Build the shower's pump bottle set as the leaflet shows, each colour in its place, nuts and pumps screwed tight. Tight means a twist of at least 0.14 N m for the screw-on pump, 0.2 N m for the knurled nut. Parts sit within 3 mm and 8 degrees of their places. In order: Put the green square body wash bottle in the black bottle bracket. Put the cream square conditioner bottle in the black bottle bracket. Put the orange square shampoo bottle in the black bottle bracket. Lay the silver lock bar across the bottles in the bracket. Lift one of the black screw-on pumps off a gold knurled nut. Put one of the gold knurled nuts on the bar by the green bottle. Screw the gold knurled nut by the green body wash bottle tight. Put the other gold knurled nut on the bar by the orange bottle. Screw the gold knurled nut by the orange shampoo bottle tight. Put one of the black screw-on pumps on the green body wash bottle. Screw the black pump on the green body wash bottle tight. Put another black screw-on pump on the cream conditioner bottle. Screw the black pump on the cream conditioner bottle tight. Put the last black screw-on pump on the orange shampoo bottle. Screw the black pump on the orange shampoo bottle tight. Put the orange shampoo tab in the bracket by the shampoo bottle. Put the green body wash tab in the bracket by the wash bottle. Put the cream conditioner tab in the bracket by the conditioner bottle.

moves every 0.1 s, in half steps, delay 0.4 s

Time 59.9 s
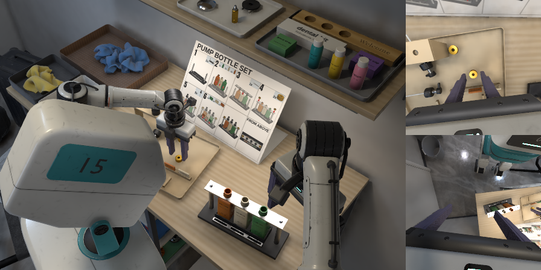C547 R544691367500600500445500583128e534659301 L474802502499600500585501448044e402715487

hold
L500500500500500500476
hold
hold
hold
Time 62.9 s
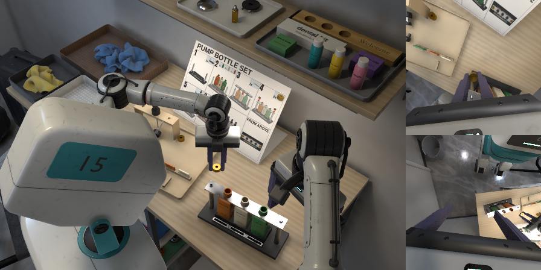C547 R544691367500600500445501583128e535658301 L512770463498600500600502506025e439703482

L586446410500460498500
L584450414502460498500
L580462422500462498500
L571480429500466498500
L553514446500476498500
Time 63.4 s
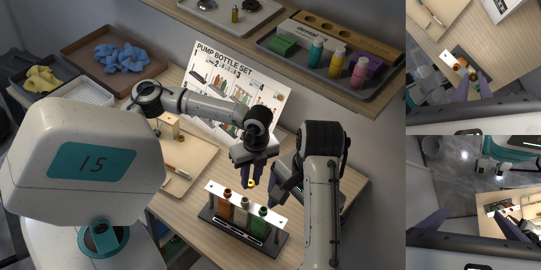C547 R544691367500600500445501583128e535658301 L536756438498600499589502545025e466696464

L532546465502486498500
L513562483
L504562492
L500552498
L498536500
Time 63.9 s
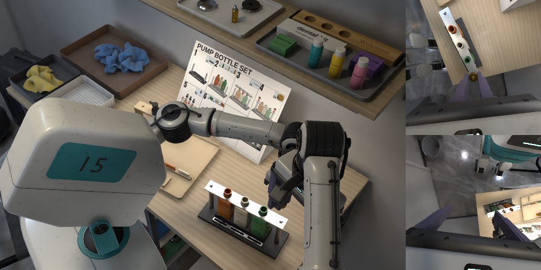C547 R544691367500600500445501583128e535658301 L551754421498600499574502567025e480694444

L500518502
L500508502
hold
hold
hold
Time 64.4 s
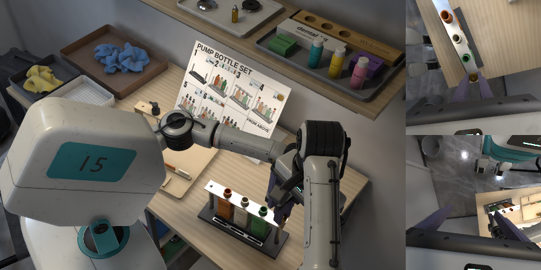C547 R544691367500600500445500583128e535658300 L552767419499600499574501568025e481701443

hold
hold
L500510500
L500518498
L500514498
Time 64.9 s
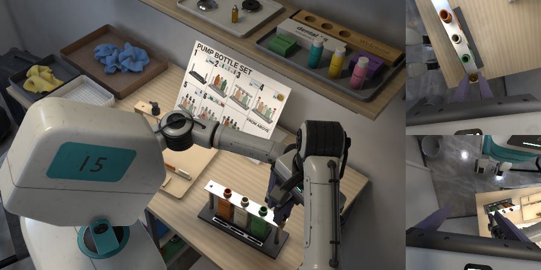C547 R544691367500600500445500583128e535658300 L552768419499600499574501568025e481702443

hold
hold
L500500500500548500500
L500500500502596500500
L500500500502610498500
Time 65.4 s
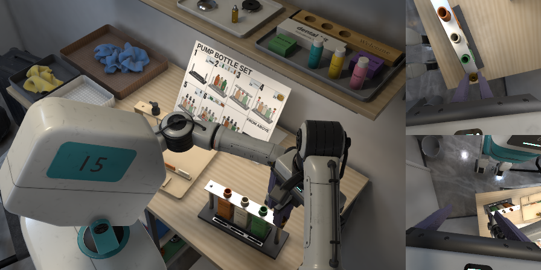C547 R544691367500600500445500583128e535658300 L552770419499600499574501568025e481703444

L500500500500610498500
L500500500500612500500
L500500498502612500500
L500500498500612498500
L500500498500612500500
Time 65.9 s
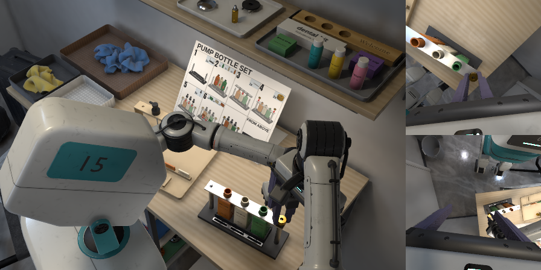C547 R544691367500600500445500583128e535658300 L553770419499600500600501506025e481703444

L500500498500612500500
L500500498500612498500
L500500500500612498500
L498500500500612500500
L498500500500612500500
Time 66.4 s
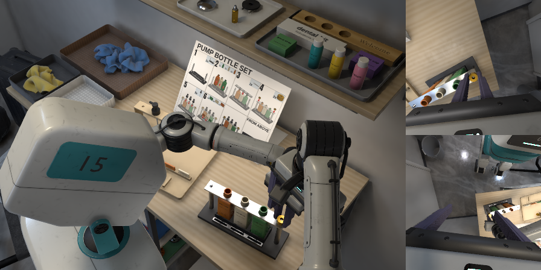C547 R544691367500600500445500583128e535658300 L553770418501600501543501410025e481704445

L498500500500612500500
L498502500500612500500
L498502500502612500500
L498502500502612498500
L498500502500612498500
